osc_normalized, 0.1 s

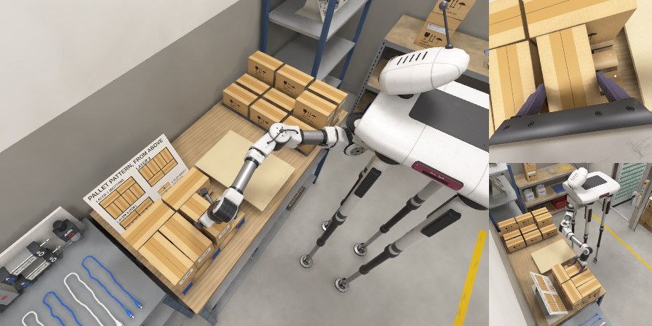R 557 612 1062, 51 0 -86, 0 -100 0, 95. Base. Camera 165 874 2081, 34 -45 -83, -79 -61 0

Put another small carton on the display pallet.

[0.000, 0.000, 0.000, 0.000, 0.000, 0.000, -1.00, 0.000, 0.000, 0.000]
